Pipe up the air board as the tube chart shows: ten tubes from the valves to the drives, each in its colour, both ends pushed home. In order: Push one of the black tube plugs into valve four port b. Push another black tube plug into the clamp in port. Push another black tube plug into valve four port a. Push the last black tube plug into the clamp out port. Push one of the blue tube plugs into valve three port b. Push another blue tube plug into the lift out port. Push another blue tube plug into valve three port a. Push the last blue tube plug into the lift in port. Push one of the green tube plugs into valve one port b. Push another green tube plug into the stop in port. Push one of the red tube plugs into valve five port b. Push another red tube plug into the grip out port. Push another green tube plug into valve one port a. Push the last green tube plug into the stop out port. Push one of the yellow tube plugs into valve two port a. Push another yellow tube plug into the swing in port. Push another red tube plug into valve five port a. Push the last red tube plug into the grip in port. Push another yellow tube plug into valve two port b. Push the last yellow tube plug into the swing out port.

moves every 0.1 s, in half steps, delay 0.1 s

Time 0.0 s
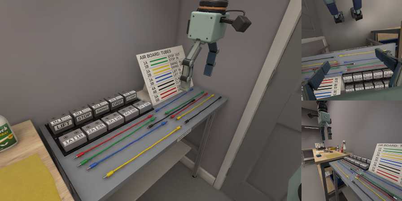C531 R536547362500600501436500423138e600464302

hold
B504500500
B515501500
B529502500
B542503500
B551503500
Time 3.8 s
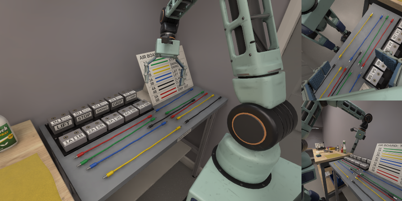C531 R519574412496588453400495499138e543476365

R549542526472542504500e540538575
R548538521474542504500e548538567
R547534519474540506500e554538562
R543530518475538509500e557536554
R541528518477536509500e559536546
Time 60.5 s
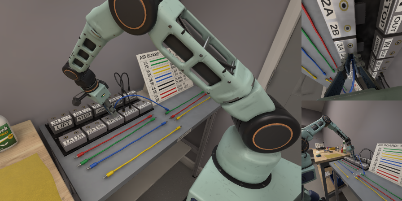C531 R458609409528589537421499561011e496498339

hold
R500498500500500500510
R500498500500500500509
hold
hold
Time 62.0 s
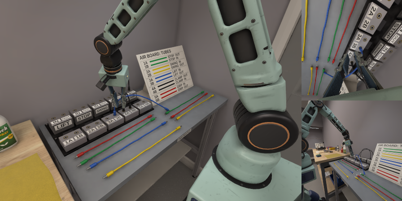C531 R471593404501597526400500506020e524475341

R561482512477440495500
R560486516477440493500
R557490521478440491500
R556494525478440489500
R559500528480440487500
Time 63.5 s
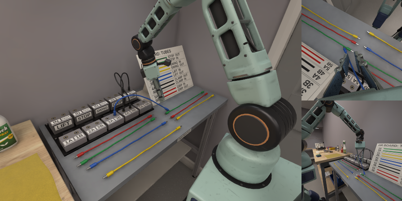C531 R519599430538592503506501400020e533482370

R529538527506454483500
R518532519505466487500
R508516508503482495500
hold
R500500500
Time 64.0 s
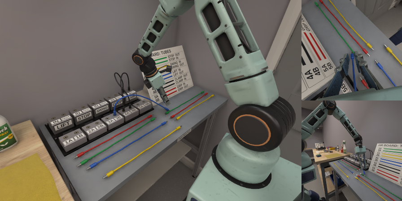C531 R524607436546587518537500407020e529485372

hold
hold
R500502500
R501518502500508498500
R505536503500514498500
R505538505500510500500
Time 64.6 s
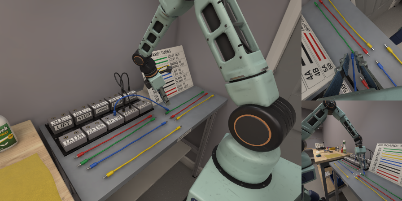C531 R525608436546587518534501406020e528486373

R503528503
R501520502502502500500
R500518502
R500512502500500500500
R502510500
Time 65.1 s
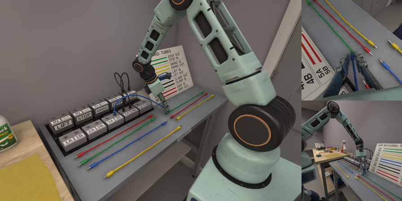C531 R525616437547587516529501404020e525491376

hold
hold
hold
R500500500500500500480
hold
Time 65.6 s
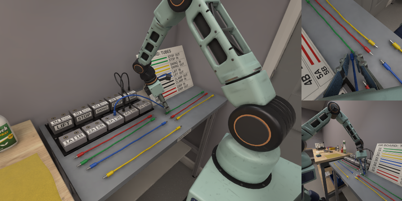C531 R525617437547587516530501405020e525492377

hold
hold
hold
hold
hold
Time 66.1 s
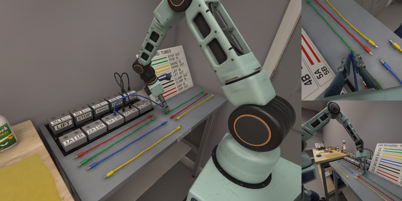C531 R525617437547587516530501404011e525492377

hold
R493478486500504502500
R487458466499508506500
R481458438498516510500
R475470414497526514500
R457478400496534518500
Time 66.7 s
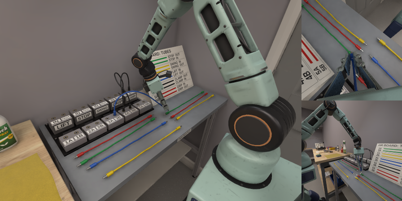C531 R522610427543589511521502402011e528486372

R445480393496538519500
R431482400497538520500
R420482410499540520500
R409480415499542522500
R401480422501540523500
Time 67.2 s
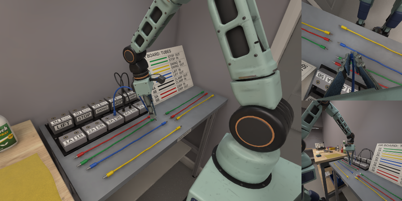C531 R504605401527596499485503401011e532477360

R397480431505542522500
R392480434507544522500
R391480440507544522500
R388482452510544521500
R380484468514548520500
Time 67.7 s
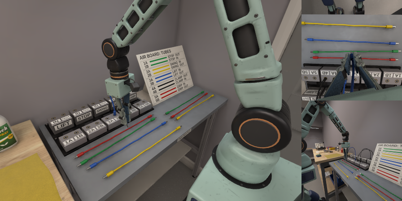C531 R475600383506600499447502415011e531474351

R380486487514550520500
R380486513514550518500
R383488537515548516500
R384488549518548512500
R387488552520546511500
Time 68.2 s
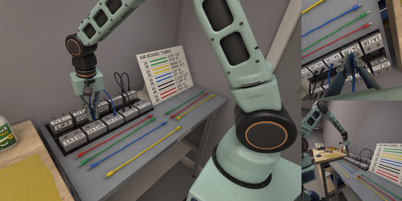C531 R443596385494599513415501448011e518480345

R384488549522546511500
R385488543524546510500
R398492534525542508500
R415500523523536505500
R436508518518526504500
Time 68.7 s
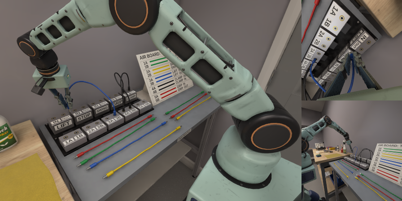C531 R413592396497594535401501487011e496499340

R456514514512518503500
R475520513508512502500
R488520509
R494512507
hold
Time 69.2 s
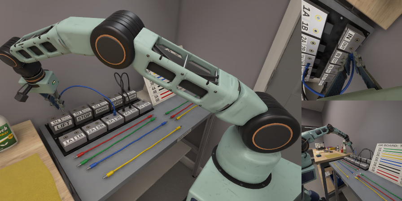C531 R404596399500590543400500501011e485516340

R500500500500500500500
hold
hold
hold
hold
R500510500
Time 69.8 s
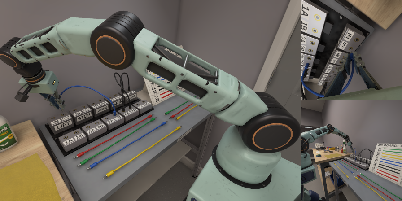C531 R404596399500590543400500501011e485516340

R500520498
R500520500
R500512500
R500510500
R500510500
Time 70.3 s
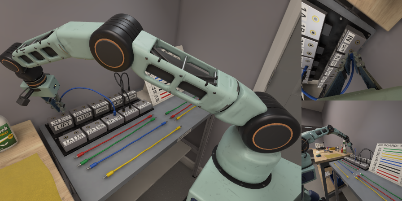C531 R404600399500590543400500501011e484517340

R500512498
R502512500
R502512500
hold
hold
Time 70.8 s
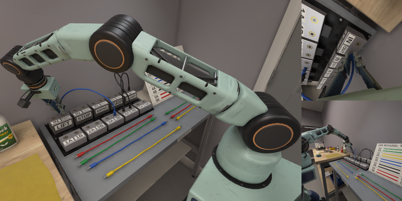C531 R404602399500590543400500500011e484518339

hold
R502514500
R504522501
R504528501
R504532501
R504534501
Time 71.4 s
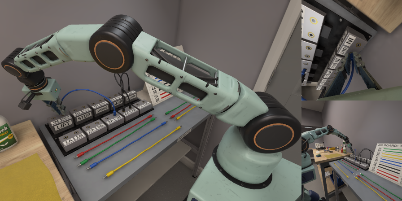C531 R404603399499590544400499500011e484518339

R504532499
R504528499
R504526499
R502516500
R502506500
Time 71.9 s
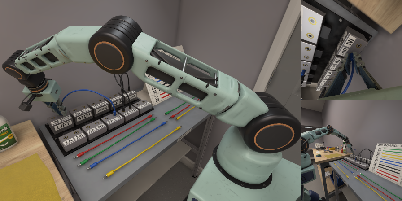C531 R404604399499590544400499500011e484518339

R502500500
R500496500
hold
hold
R500496500500500500510
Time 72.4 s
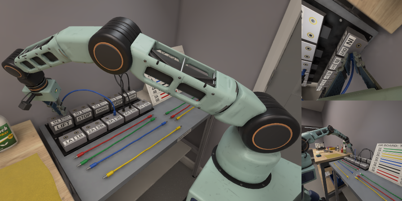C531 R404604399500590543400500500011e484519340

R500496500500500500509
hold
hold
R503498497
R506480483498500500500
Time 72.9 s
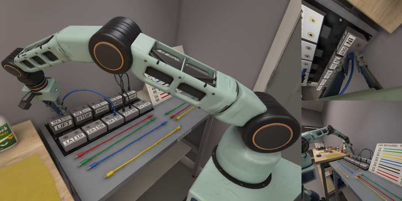C531 R404604399500590543400500500020e484519340

R516460473494498501500
R548458478480494499500
R581470494466488498500
R604486512458486496500
R615496518450488495500
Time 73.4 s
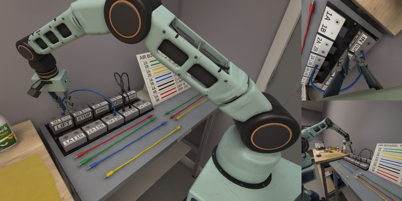C531 R417596395498597526400500494020e493503342

R620504515444492495500
R615508508440498494500
R593508478442512495500
R567506450443528497500
R537504427451540501500
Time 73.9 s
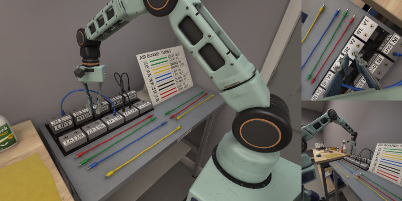C531 R446598394501597476400500496020e510494363

R519506416456548502500
R514514413457550507500
R516522420458548511500
R524530430458546515500
R531536435456544521500
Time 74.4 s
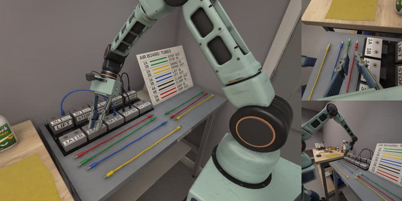C531 R452602372476579444408499539020e520489369

R534542442458540523500
R535542446461538526500
R529536455468532523500
R523528464477524519500
R511516480487514511500
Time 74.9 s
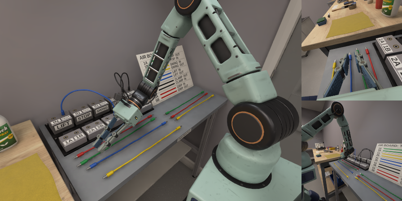C531 R460612357441548436426499568020e531496386

R503506495
hold
hold
R494518488500500498500
R487532476
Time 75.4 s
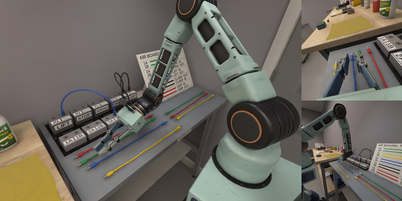C531 R461614355436544437429499571020e533500391

R485534478
R489524485500502500500
R493518488
R494514490
R495510495
